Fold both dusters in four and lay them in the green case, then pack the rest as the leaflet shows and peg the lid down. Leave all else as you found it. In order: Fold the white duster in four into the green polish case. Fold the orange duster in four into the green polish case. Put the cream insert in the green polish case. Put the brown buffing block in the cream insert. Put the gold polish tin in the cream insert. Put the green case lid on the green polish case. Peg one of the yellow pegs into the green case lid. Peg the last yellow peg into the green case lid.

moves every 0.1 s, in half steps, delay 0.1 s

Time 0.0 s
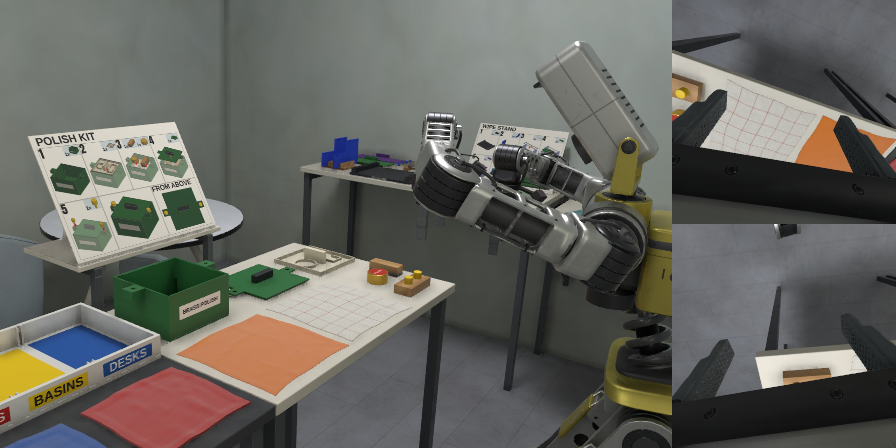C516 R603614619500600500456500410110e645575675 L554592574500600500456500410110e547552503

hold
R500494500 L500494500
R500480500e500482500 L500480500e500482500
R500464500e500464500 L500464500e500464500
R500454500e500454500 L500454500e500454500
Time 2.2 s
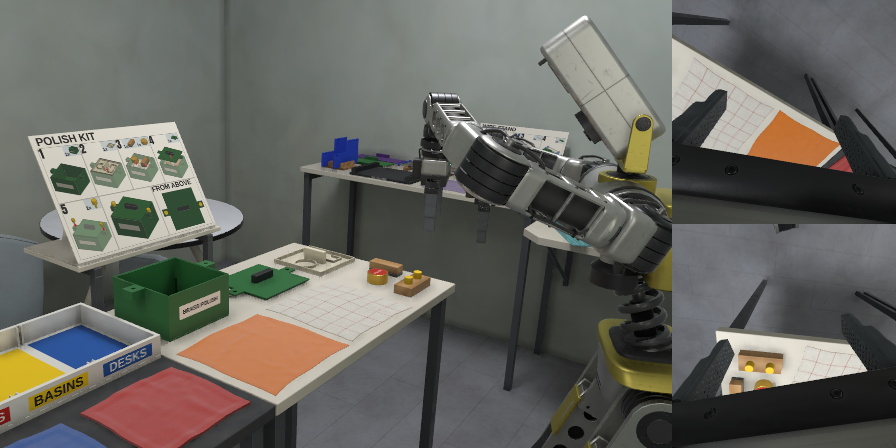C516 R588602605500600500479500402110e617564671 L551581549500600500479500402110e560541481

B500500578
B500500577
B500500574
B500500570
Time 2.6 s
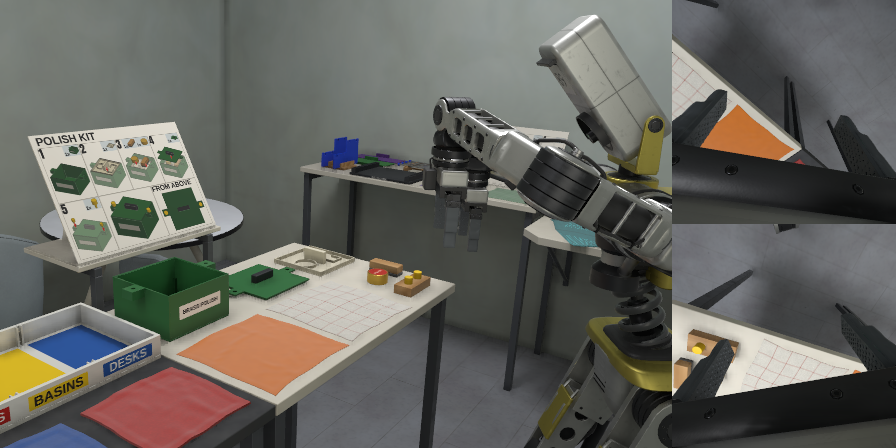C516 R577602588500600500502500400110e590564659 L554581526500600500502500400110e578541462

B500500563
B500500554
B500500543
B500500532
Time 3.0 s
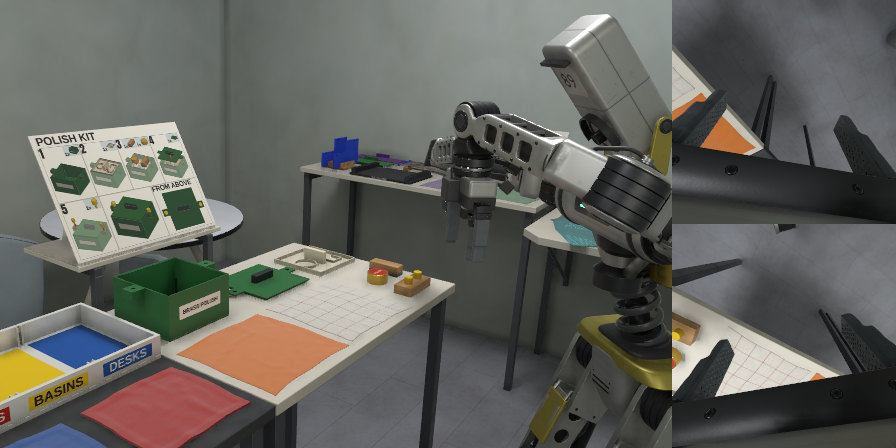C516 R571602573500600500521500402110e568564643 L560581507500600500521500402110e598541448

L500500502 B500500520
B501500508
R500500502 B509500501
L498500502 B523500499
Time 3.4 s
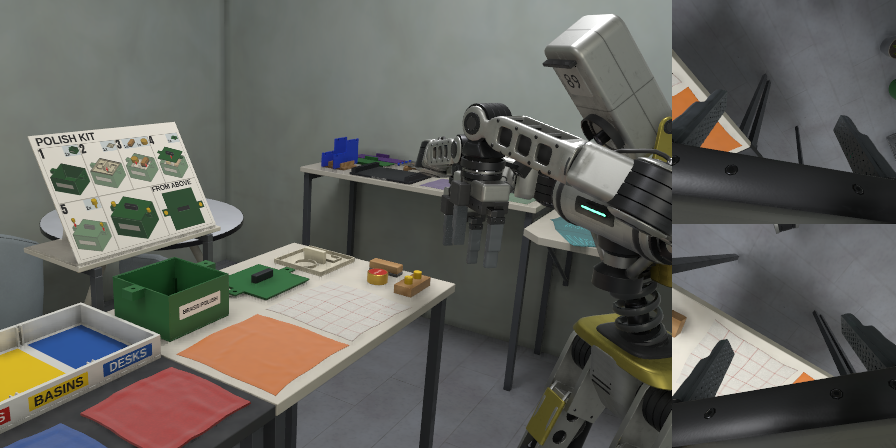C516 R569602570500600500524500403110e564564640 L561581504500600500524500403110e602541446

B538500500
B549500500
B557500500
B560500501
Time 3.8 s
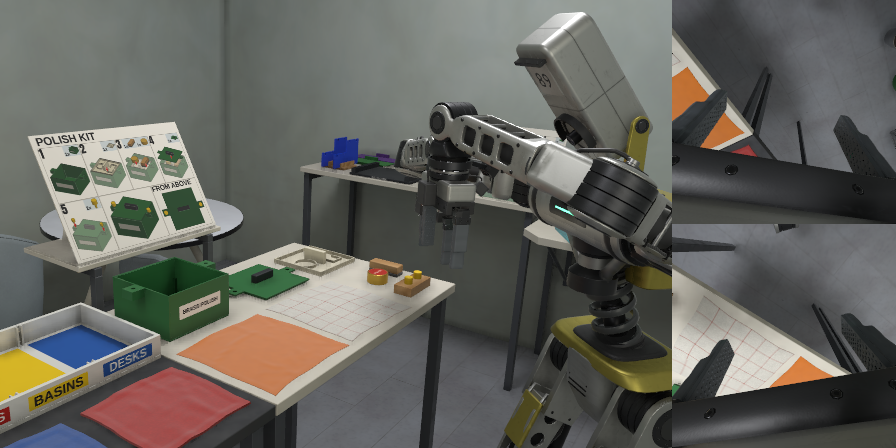C516 R550602565500600500524500403110e545564635 L542581499500600500524500403110e582541441

R498500500 B558500501
B552500500
B543500500
B530500500
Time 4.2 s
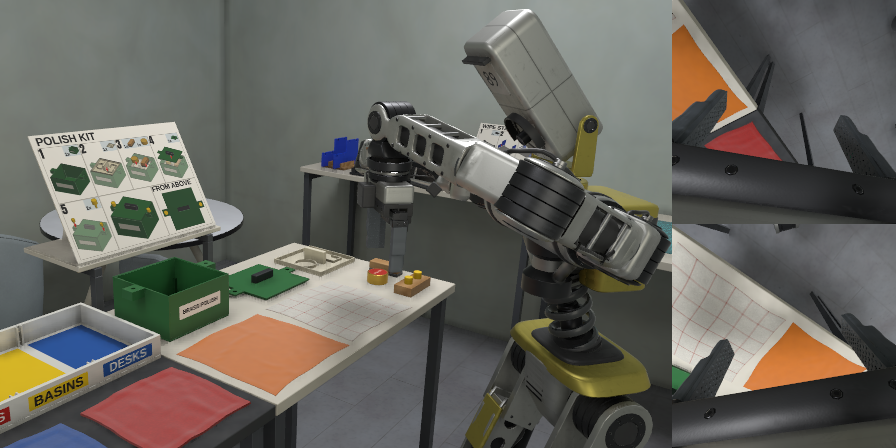C516 R529602560500600500524500403110e527564631 L521581494500600500524500403110e564541437

B514500500
B503500497
B498500488
B499500477
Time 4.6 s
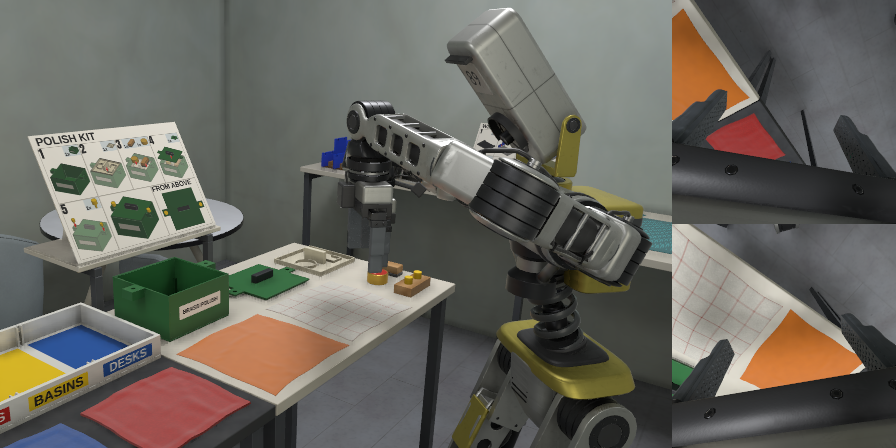C516 R524602559500600500524500403110e519564629 L516581493500600500524500403110e556541435

B500500465
L498500502 B501500455
R500500502 B501500446
B500500438
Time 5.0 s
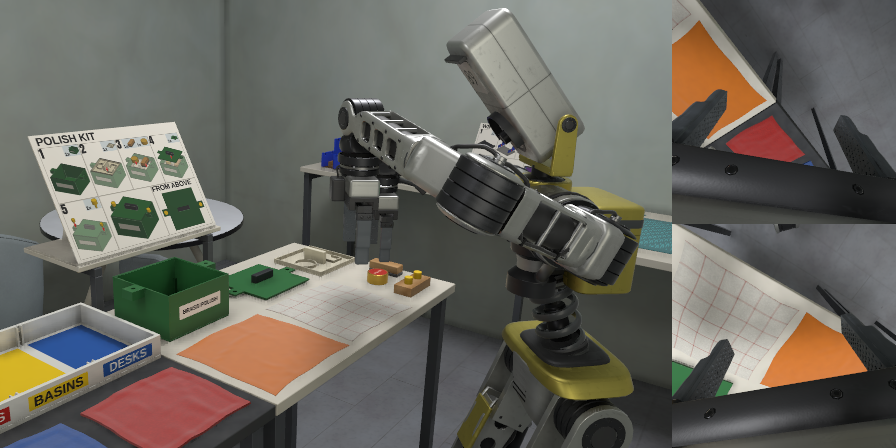C516 R527602569500600500513500401110e528564637 L511581504500600500513500401110e547541440

B500500431
B500500426
B500500422
B500500420
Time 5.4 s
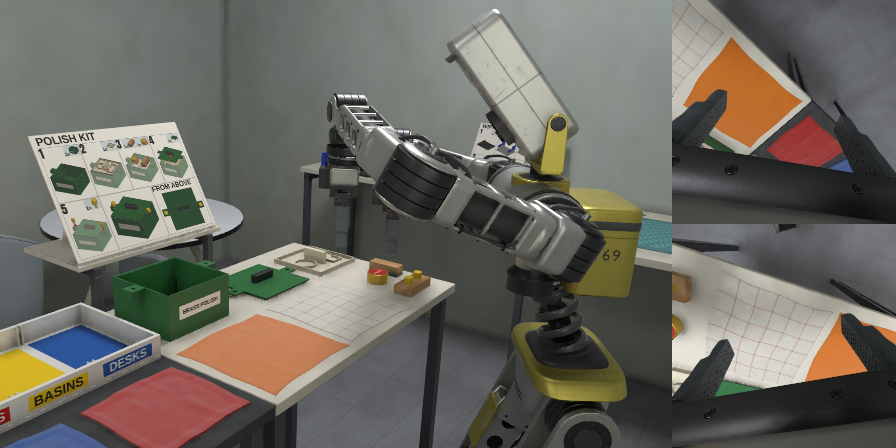C516 R536602585500600500492500400110e550564651 L507581525500600500492500400110e528541454

R502500502 L500500502 B500500419
B500500421
L500500500 B500500424
R500500498 B500500428
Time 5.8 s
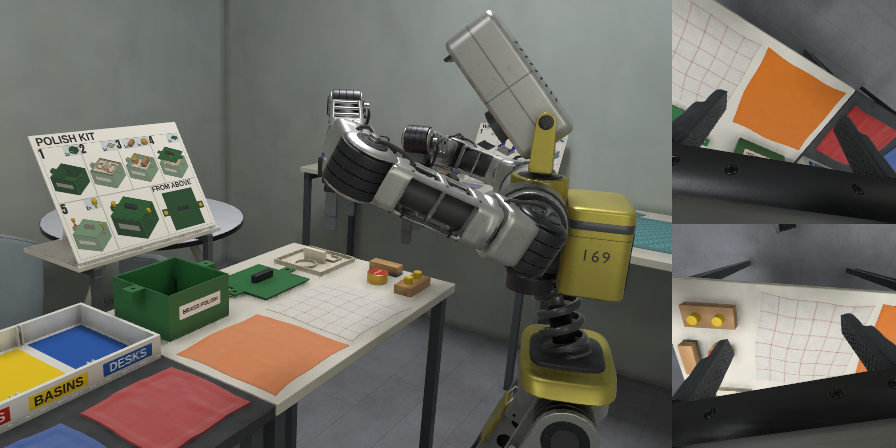C516 R549602600500600500468500405110e579564661 L507581549500600500469500405110e511541476

B500500434
B500500441
B500500450
L500500498 B500500460
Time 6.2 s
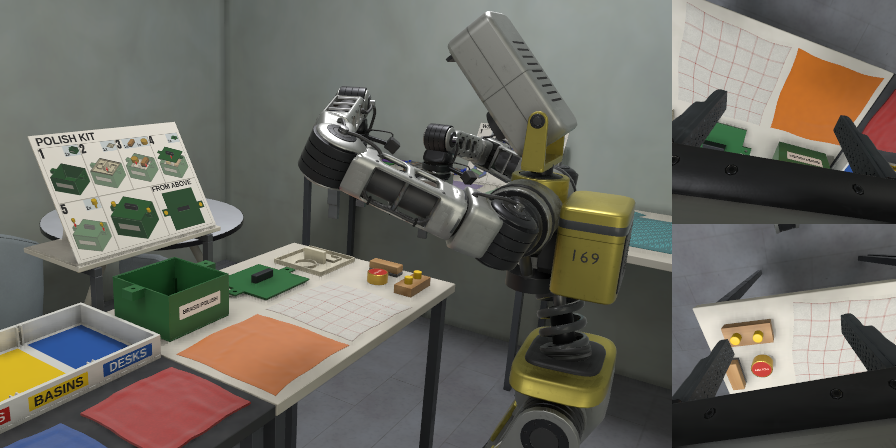C516 R563602611500600500450500414110e608565664 L511581569500600500450500414110e499541500

B500500471
B500500481
R498500500
R498500498 L500500498
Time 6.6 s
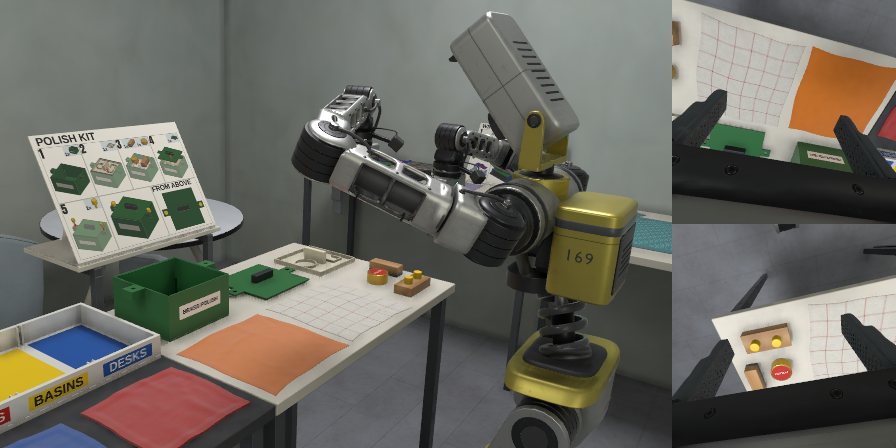C516 R568602613500600500444500417110e616564664 L513581575500600500445500417110e497541506

R498500498
hold
hold
R485500508500500500497 L492510505500500500497
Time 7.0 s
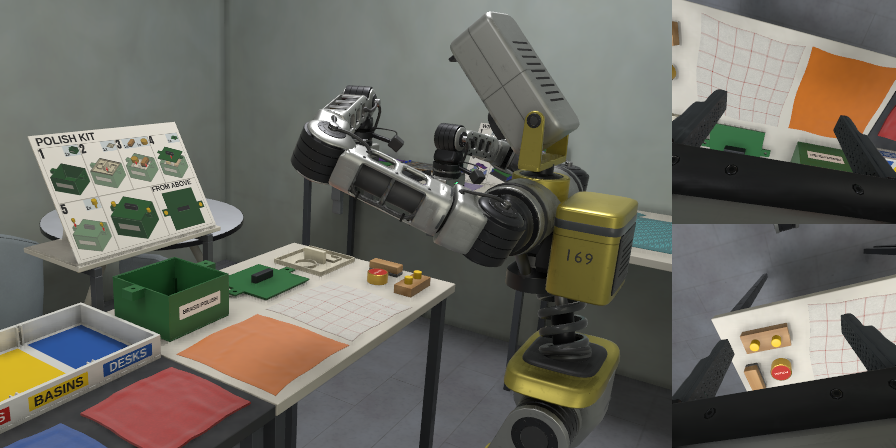C516 R567602613500600500445500417110e616564664 L513581575500600500445500417110e497541506

R467502513500500500492 L485520510500500500492
R456504519 L479530514
R450504523500500500494 L473536515500500500495
R444506526 L470540517
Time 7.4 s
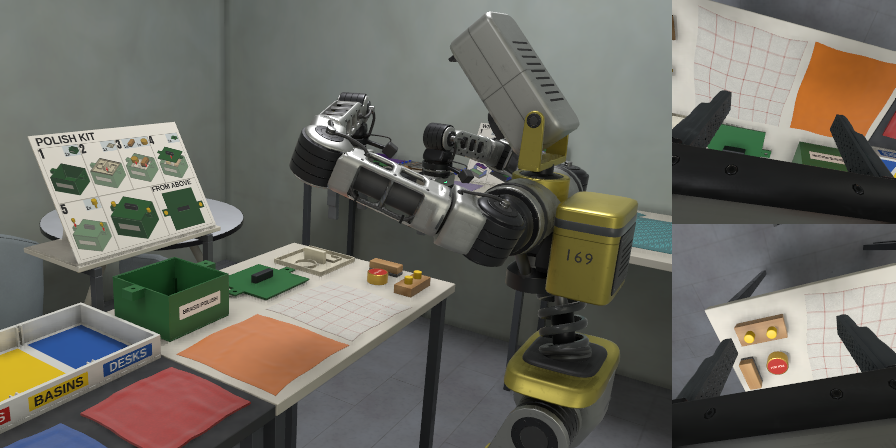C516 R560603616500600500444500417096e613565664 L510586577500600500445500417097e496543507

R439510528500500500493 L466544520500500500493
R435514531 L464550524
R433516533500500502492 L464552526500500500493
R431520533 L462552526
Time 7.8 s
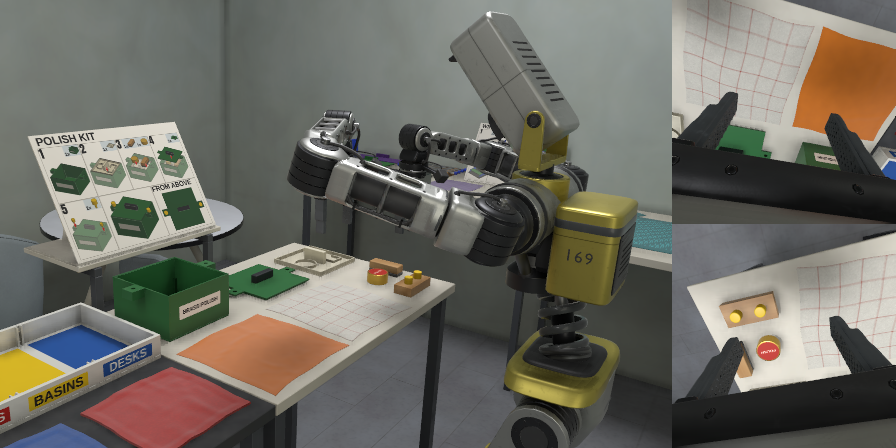C516 R547605623501600500444500417081e606567662 L503596581500600500445500417083e495548510

R429524531500502502492 L458552524500500502493
R429528529 L456554525
R430528527502500500492 L456556527500500500493
R433528529 L457556529
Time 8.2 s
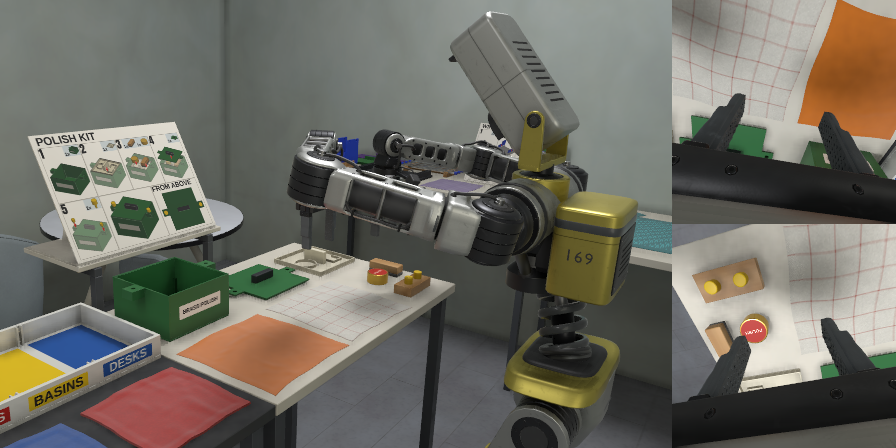C516 R532611630500600499444500417065e598569659 L494607587500600500445500417069e494554515

R435530529500500502493 L459554528502502500493
R439534530 L459554528
R443538528500500502495 L458554526500500502493
R444542522 L460552524
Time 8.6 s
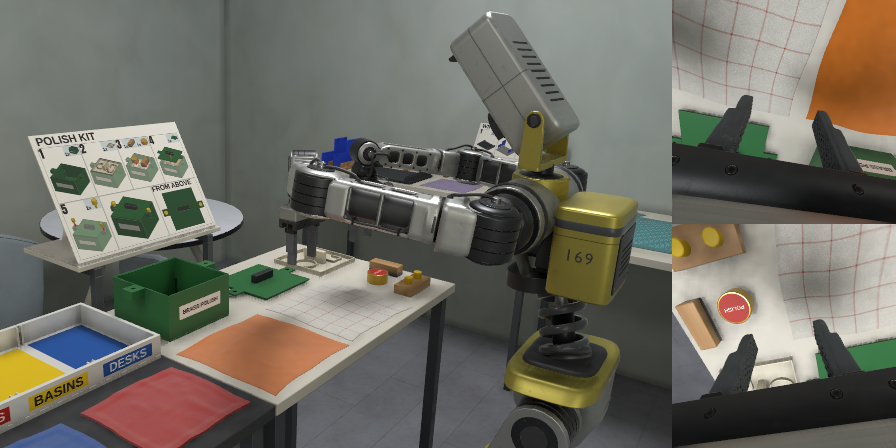C516 R519617636501600499444500417053e589571655 L485619593501600500444500417055e495561521

R445544516500500502495 L462550522500500500495
R449548513 L462548520
R455552511502500500496 L464546520500500502495
R461550508 L470542519
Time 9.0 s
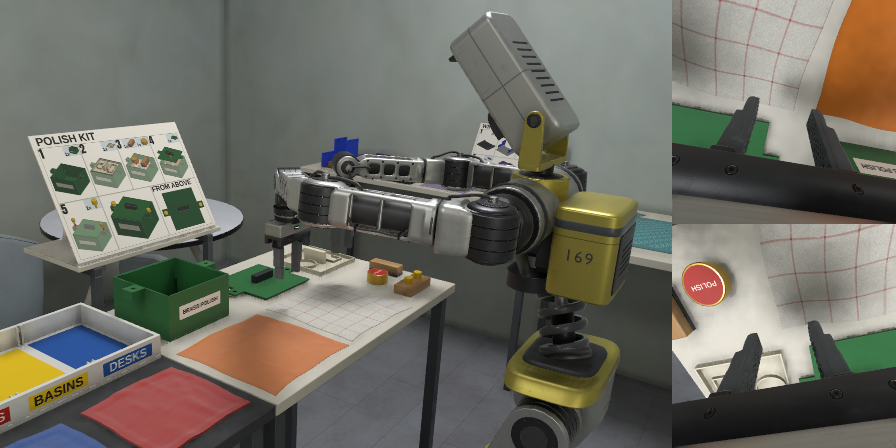C516 R508627640500600499444500417044e581575648 L477630598501600499444500417045e498568529

R464546506500500502500 L474536517500500500497
R470540505 L477530514
R478534502 L481524512
R488518499 L489514507502500502500
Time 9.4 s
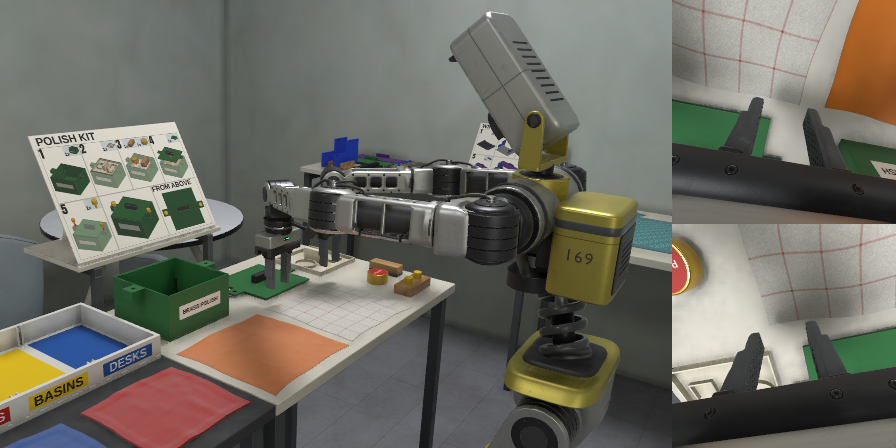C516 R501637641500600500444500417044e574578642 L472637601501600499444500417042e502573537

R496504500500500500503
R500500500
R500500500500500500497
hold
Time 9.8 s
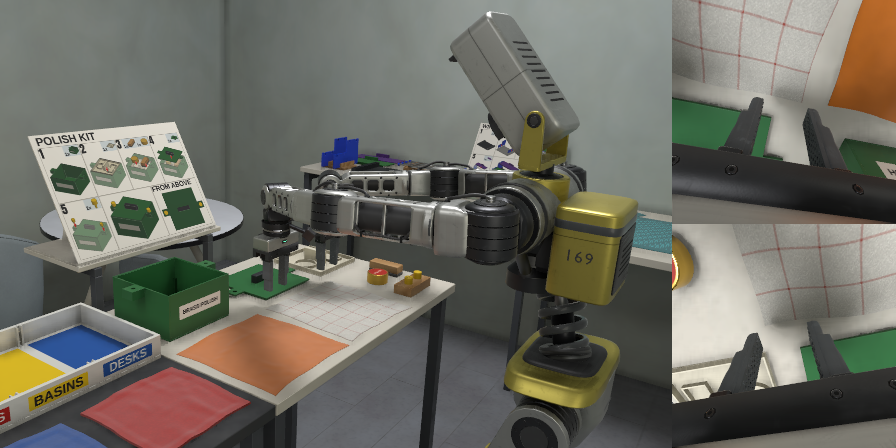C516 R500638641500600500444500417046e572579640 L471638602500600500444500417042e503574538

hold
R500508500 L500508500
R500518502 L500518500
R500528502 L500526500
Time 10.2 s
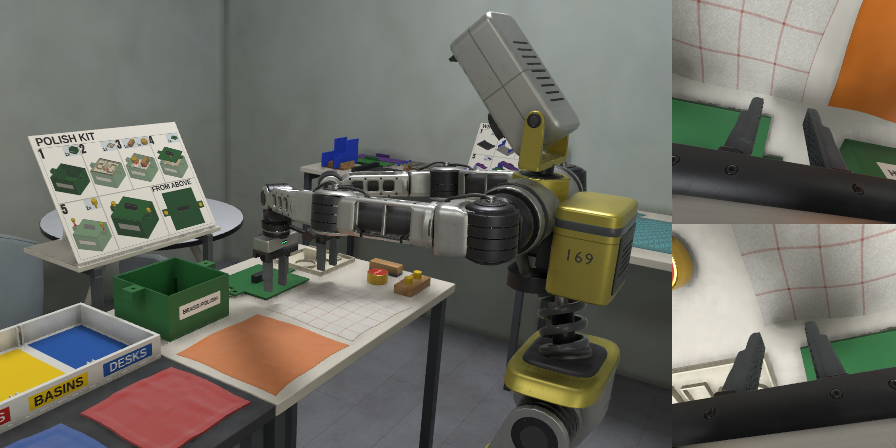C516 R500639641500600500444500417042e572580640 L471639602500600500444500417042e503574538

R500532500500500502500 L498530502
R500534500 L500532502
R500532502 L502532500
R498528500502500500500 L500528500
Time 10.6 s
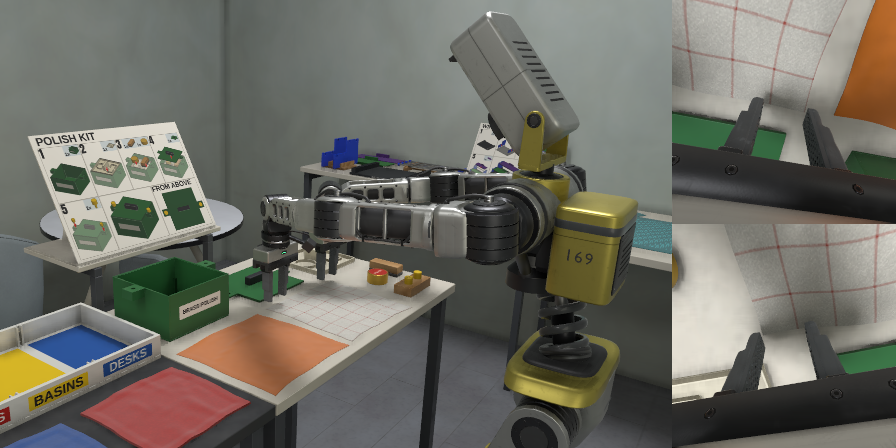C516 R500646642500600500444499417042e572583639 L471646602500600500444500417042e504578540

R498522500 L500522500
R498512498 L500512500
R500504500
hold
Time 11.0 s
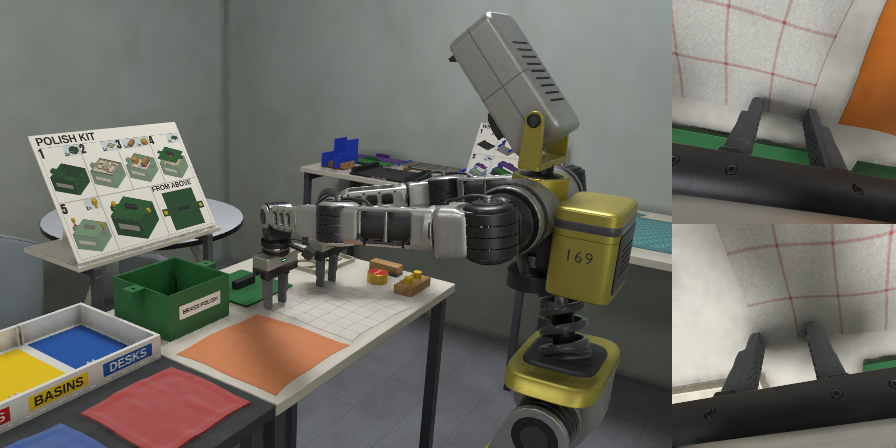C516 R500650642500600501444500417042e572585638 L471650602500600500444500417042e505580541

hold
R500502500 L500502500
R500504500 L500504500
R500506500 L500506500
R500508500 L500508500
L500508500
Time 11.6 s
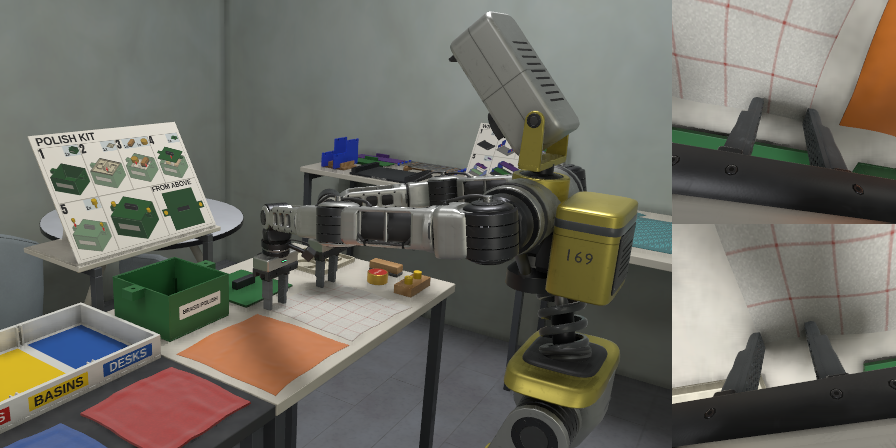C516 R500650642500600501444500417042e571585637 L471650602500600500444500417042e506581541

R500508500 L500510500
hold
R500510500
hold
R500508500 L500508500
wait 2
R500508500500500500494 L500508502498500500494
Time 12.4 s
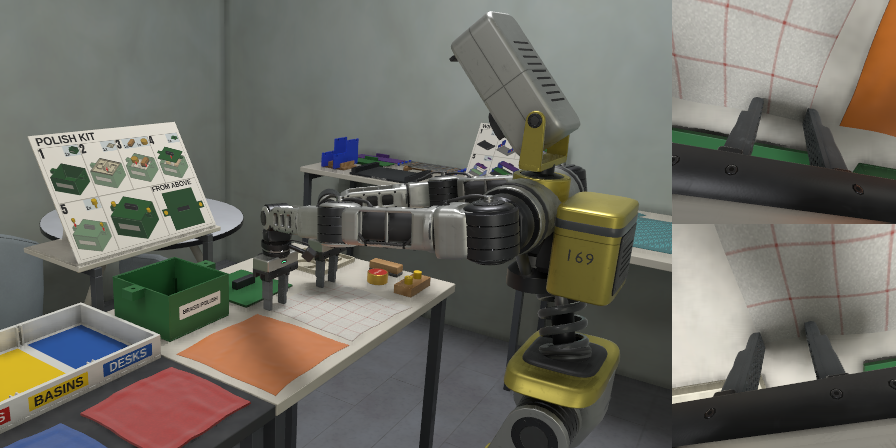C516 R500650642499600501444500417042e571585637 L471650602500600500444500417042e506581541

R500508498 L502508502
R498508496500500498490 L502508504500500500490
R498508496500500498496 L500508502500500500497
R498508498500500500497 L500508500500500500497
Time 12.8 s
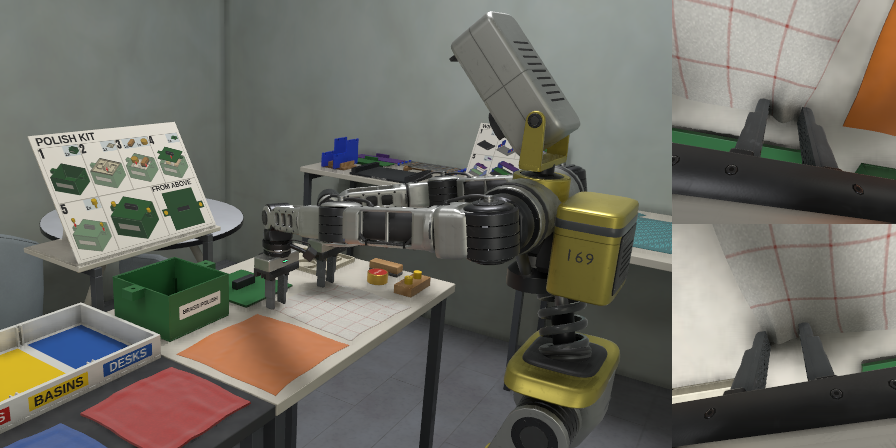C516 R500650641500600501444500417032e571585637 L471650603500600500444500417030e506581542

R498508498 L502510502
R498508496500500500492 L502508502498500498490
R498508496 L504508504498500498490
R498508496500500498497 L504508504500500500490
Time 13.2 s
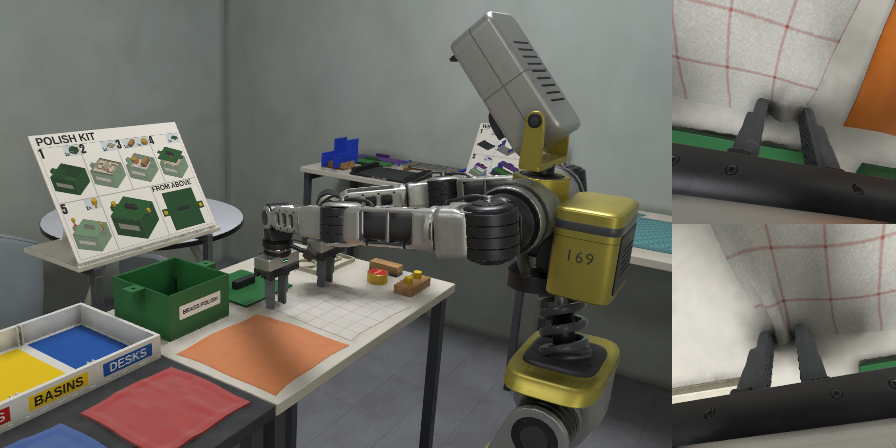C516 R499650641499600501444500417023e571585637 L471650603500600500444500417033e507581543

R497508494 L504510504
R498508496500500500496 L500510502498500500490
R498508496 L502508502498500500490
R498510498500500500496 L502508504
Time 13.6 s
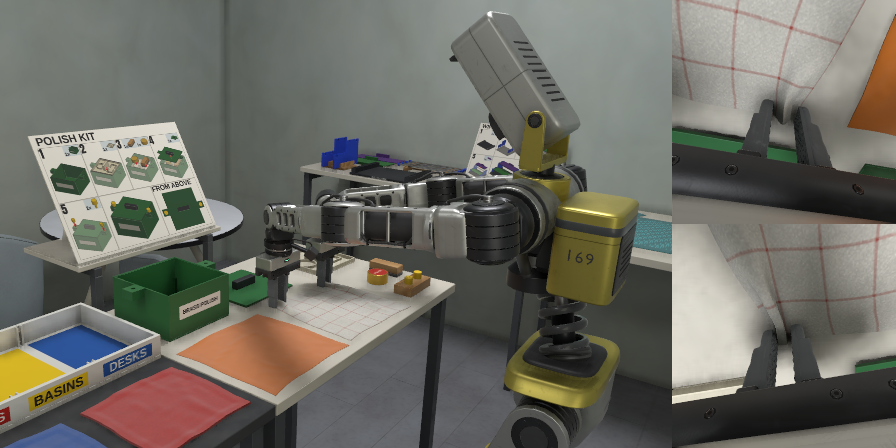C516 R499650640499600501444500417016e570585636 L472650604500600500444500417014e508581543

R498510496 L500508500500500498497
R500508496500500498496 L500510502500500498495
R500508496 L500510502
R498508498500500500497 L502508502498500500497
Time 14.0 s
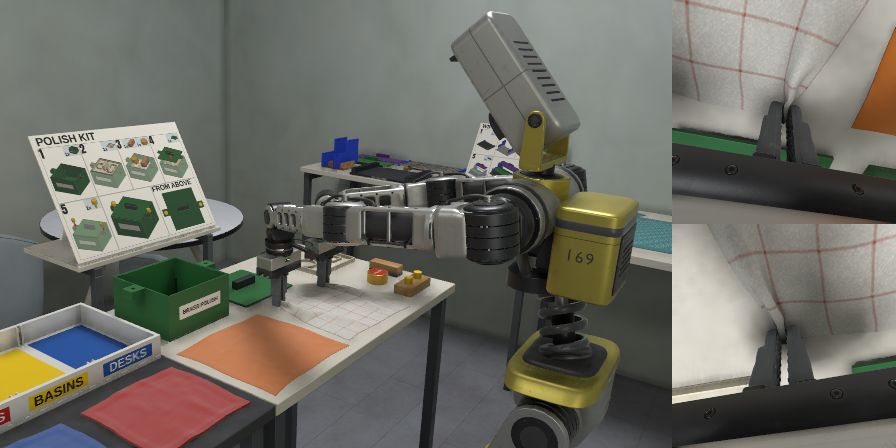C516 R498650639499600501444500417008e570585635 L472650605500600500444500417007e508581544

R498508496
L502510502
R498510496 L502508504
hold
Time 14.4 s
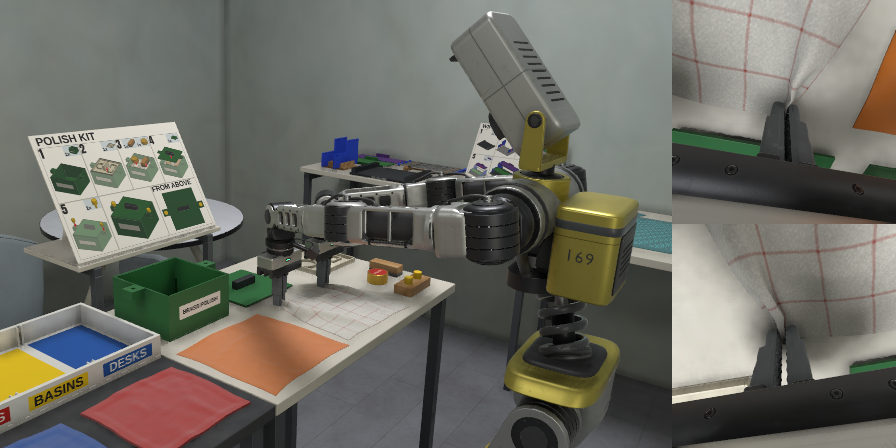C516 R498650639499600501444500417007e570585635 L473650605500600500444500417003e509581545

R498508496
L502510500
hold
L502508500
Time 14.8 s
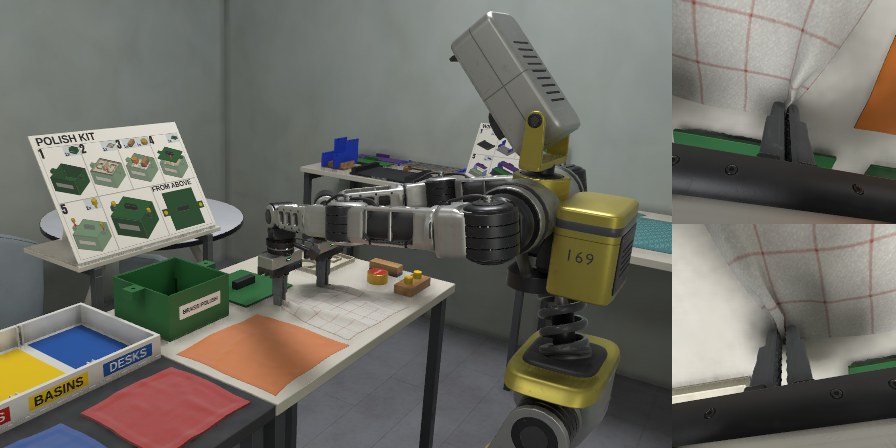C516 R498650638499600501444500417007e569585634 L473650606500600500444500417003e509581546

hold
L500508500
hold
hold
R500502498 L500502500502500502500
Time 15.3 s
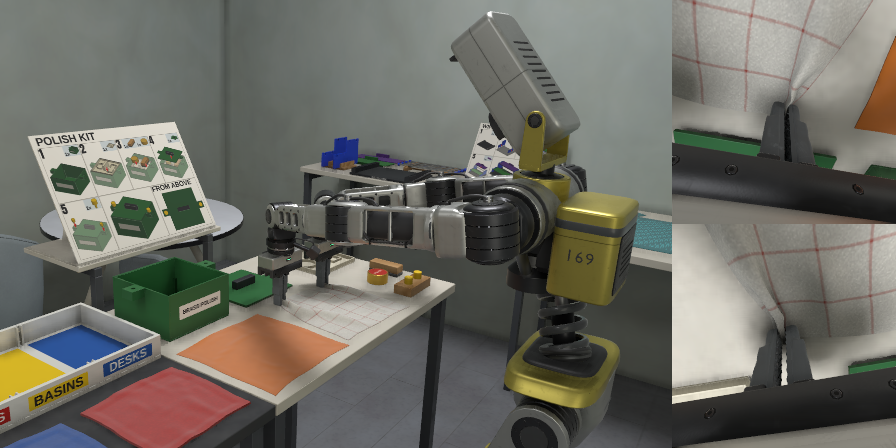C516 R498650638499600501444500417007e569585634 L473650606500600500444500417003e509581546

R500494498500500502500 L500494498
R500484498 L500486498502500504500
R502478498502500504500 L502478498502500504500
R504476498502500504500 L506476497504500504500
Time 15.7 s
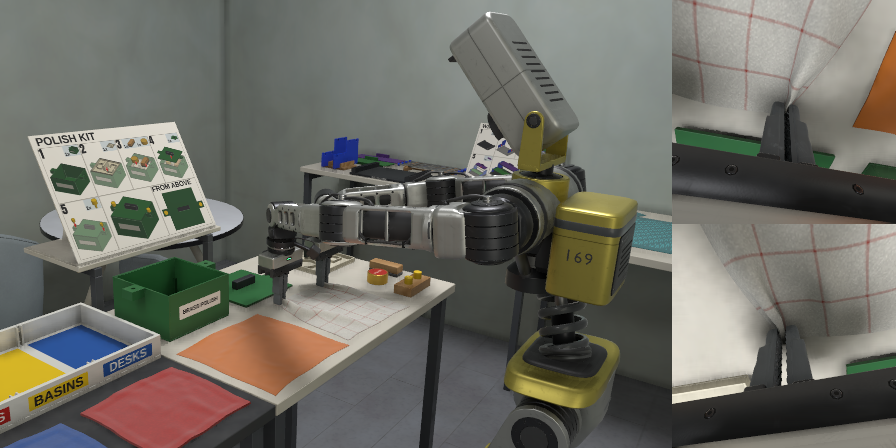C516 R498649638498600501444500417007e570584636 L473649605498600501444500417003e506580542

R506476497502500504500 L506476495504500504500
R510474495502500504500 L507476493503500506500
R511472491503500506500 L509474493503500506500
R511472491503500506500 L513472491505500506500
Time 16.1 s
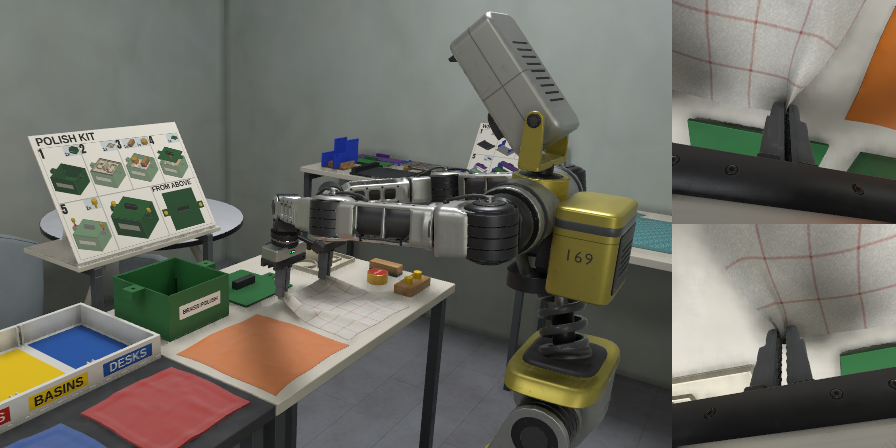C516 R499644637495600503444500417007e573582640 L474644605495600504444500417003e502576536

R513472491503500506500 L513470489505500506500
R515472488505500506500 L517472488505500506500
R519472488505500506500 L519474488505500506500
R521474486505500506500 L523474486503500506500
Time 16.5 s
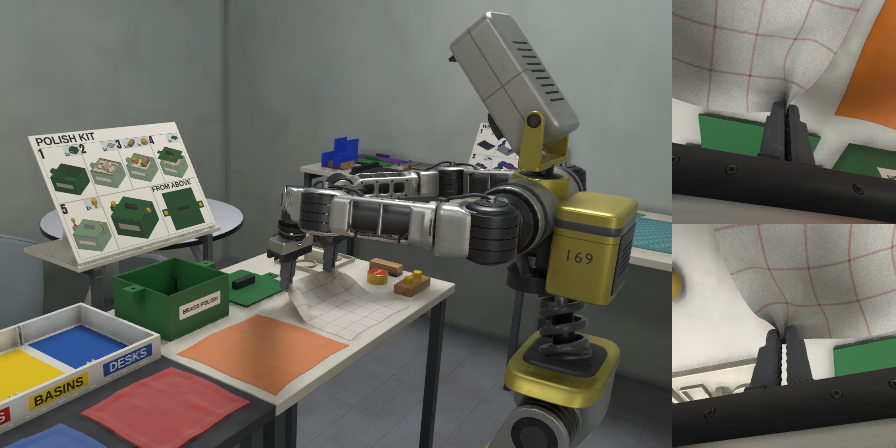C516 R502637635491599506444500417007e578580645 L477638602490599507444500417003e498571529

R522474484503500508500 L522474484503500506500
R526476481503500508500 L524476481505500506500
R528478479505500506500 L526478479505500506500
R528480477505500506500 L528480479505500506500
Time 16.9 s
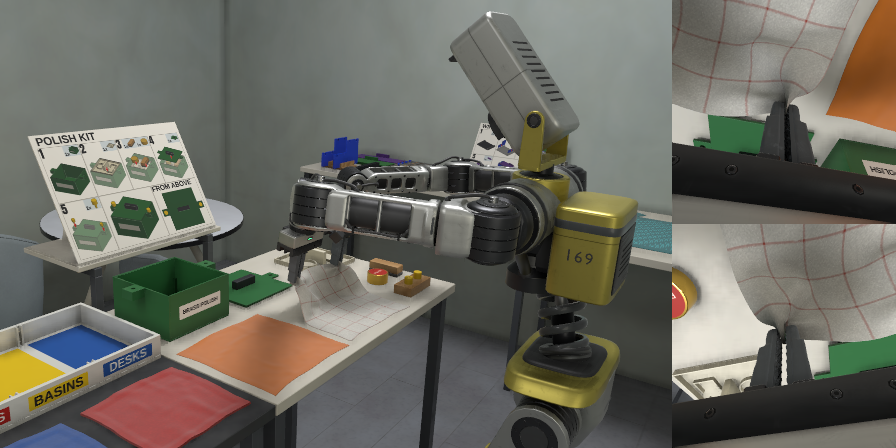C516 R507632632485599509444499417007e583577650 L482632599485598510444500417003e495567522

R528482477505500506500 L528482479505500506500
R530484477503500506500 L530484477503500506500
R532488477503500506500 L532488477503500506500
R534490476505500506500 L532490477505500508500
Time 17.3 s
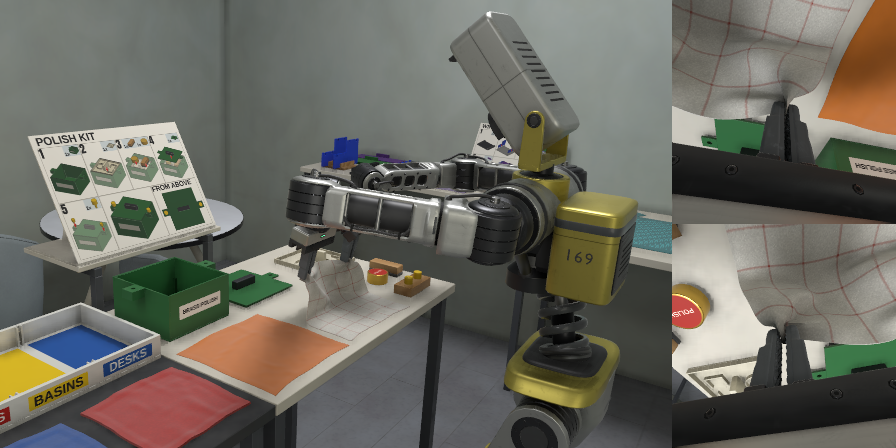C516 R513628626481597512444500417007e587576653 L488628594481597513444500417003e493564516

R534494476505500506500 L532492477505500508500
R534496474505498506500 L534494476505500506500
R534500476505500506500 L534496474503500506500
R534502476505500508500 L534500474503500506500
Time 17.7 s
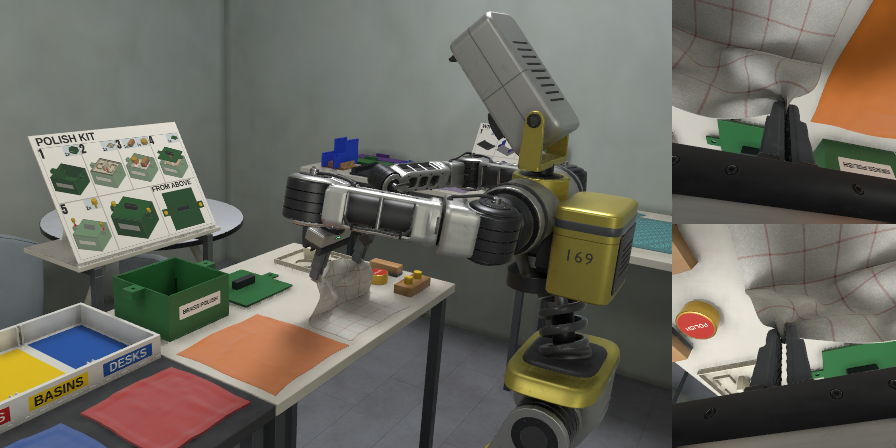C516 R520626621476596516444500417007e591575655 L495626589476596517444500417003e492562510

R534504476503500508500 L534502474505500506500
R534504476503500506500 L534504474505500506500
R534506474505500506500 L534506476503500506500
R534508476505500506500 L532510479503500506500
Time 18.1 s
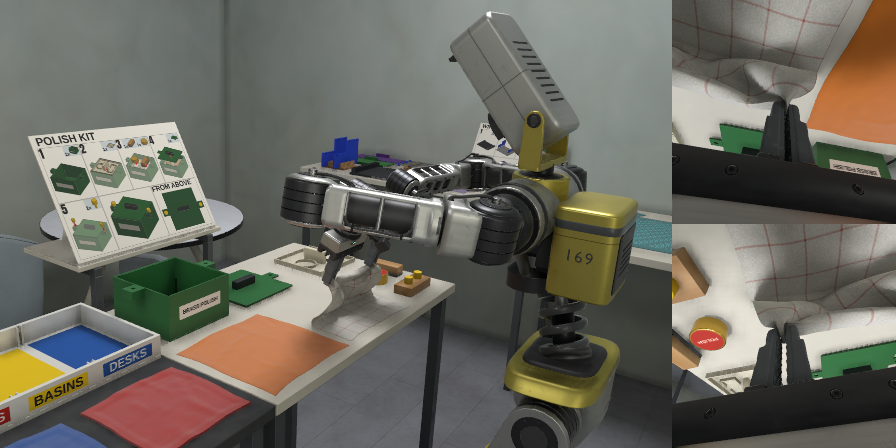C516 R527627616471594519444499417007e594576657 L502626583472594520444501417003e492561506

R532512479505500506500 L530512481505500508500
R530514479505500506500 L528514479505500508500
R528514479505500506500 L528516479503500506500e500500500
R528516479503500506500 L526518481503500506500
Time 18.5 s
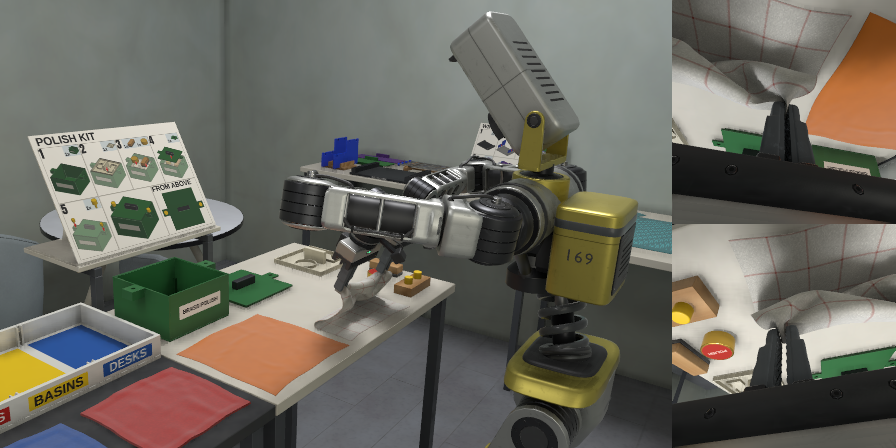C516 R534629611467592522444500417007e594578657 L508629579467591523444500417003e492562505

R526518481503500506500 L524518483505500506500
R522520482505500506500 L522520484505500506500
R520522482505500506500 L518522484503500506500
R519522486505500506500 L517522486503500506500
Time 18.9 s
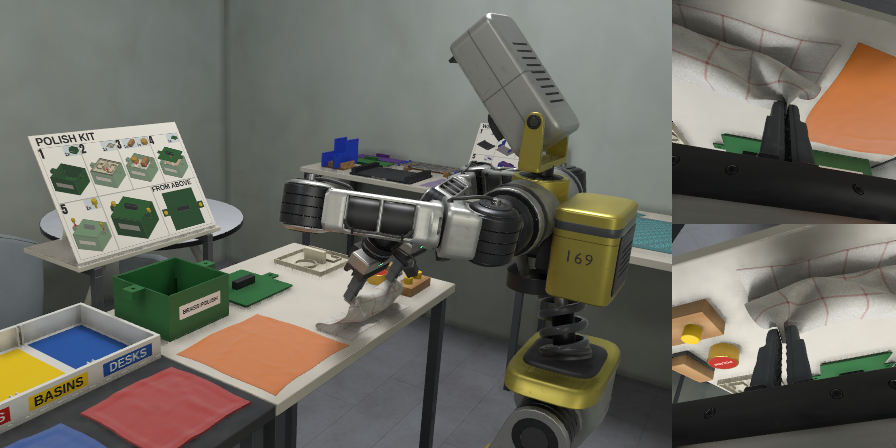C516 R539633607463590525444500417007e594581656 L514633575463589526444500417003e492564506

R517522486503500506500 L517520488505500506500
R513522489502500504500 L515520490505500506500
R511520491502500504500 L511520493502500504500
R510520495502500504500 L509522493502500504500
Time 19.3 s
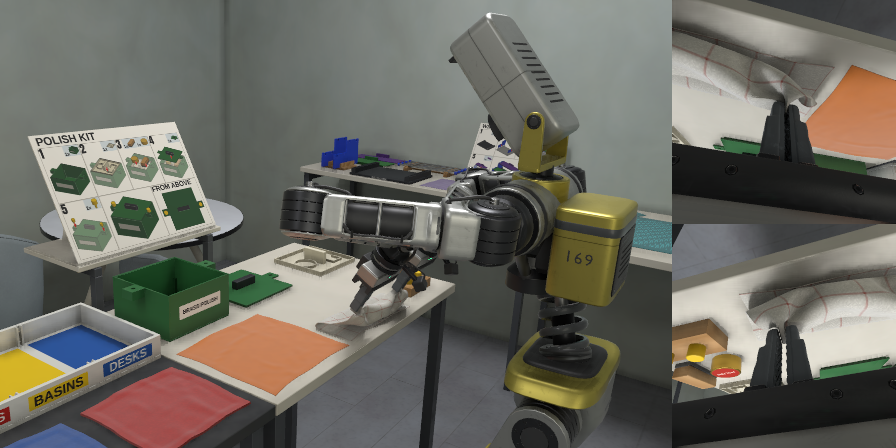C516 R542637604460587527444500417007e593585655 L517637572459587528444500417003e492568507

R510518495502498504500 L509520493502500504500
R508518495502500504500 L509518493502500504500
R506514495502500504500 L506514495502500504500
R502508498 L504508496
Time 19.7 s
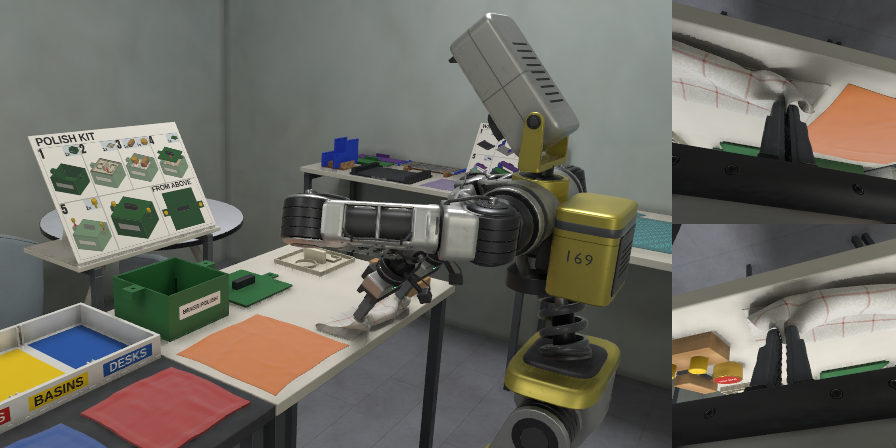C516 R544641603457586529444500417007e593588654 L519641571457585530444500417003e492571509

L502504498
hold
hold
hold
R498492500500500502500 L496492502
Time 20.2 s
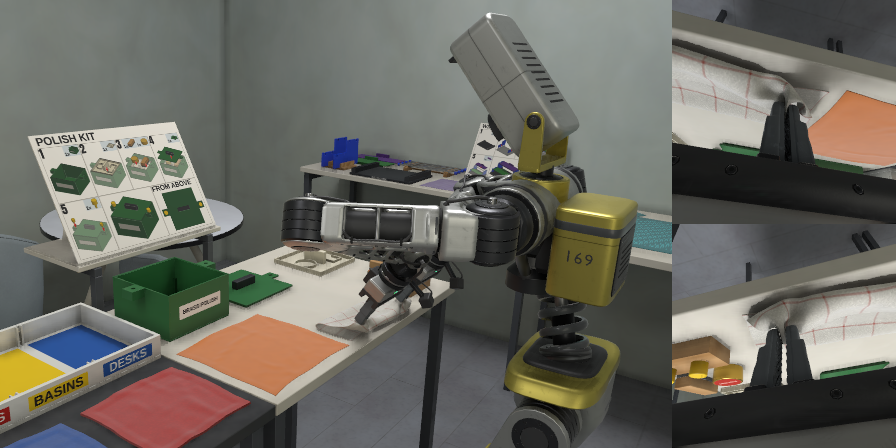C516 R545642602456585529444500417007e593588654 L519643570456585530444500417003e492572509

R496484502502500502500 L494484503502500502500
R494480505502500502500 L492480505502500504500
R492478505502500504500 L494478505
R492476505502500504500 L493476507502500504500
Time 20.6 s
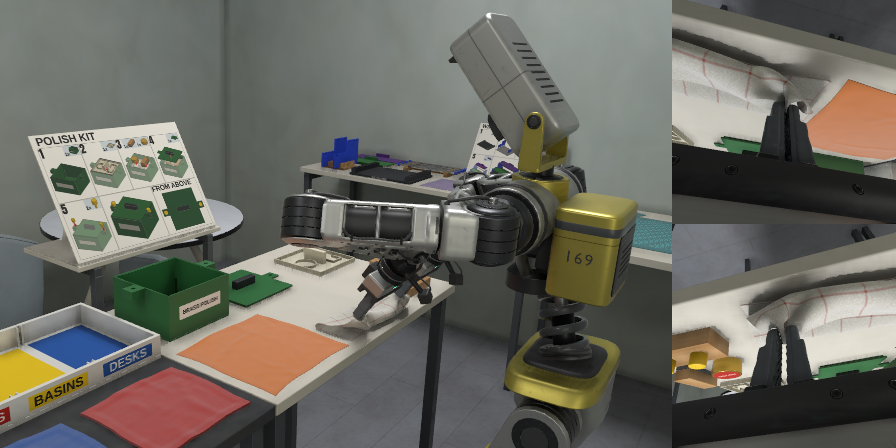C516 R544639603455584530444500417007e592587654 L518639571455584531444500417003e492571509

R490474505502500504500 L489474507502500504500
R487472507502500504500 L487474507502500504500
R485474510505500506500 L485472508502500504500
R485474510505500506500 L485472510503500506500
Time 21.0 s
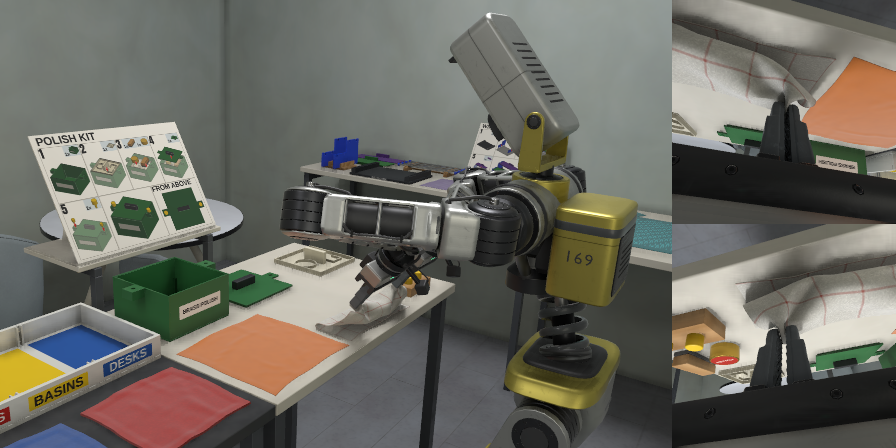C516 R541633604453582532444500417007e592584654 L516634572453582532444500417003e492567508

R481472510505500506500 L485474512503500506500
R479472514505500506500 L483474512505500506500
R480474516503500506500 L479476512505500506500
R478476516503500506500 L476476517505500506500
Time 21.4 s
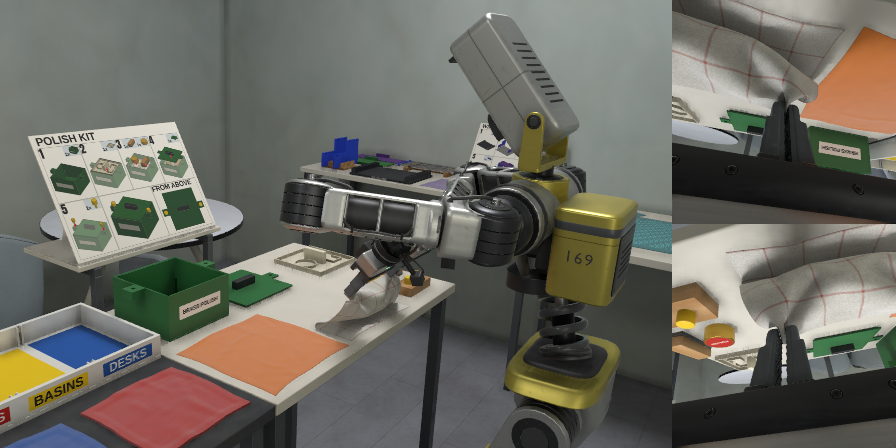C516 R537627607449579535444500417007e591580655 L512628575449579535444500417003e492564507

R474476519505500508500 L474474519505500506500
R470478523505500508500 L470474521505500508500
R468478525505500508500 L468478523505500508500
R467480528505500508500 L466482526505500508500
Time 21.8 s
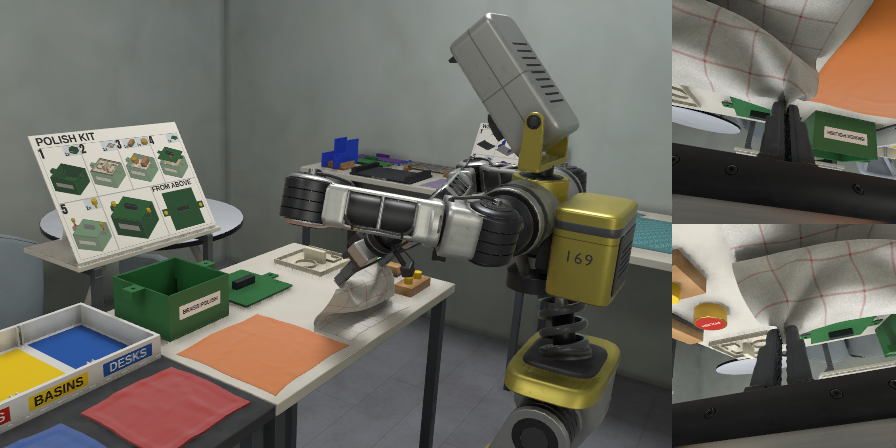C516 R531622612445575537444500417007e593577656 L506622580445575537444500417003e492561506

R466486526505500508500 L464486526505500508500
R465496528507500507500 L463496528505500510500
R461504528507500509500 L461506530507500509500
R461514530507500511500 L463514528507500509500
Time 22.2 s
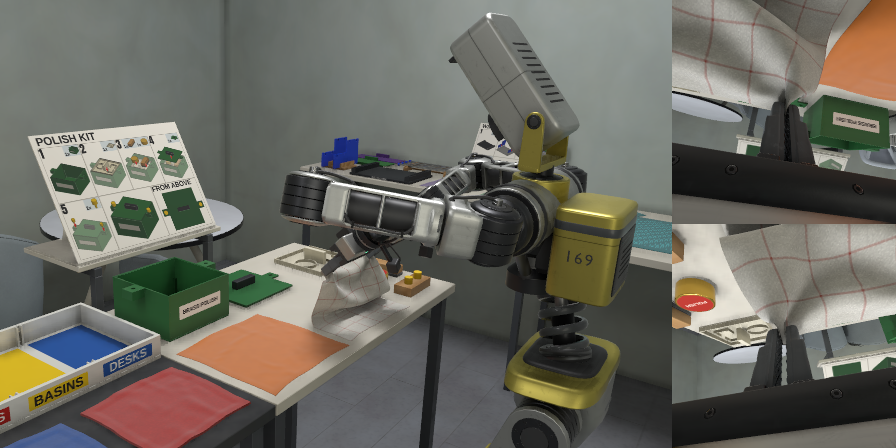C516 R524620617442571540444501417007e594575657 L499621585441570540444500417003e492561506

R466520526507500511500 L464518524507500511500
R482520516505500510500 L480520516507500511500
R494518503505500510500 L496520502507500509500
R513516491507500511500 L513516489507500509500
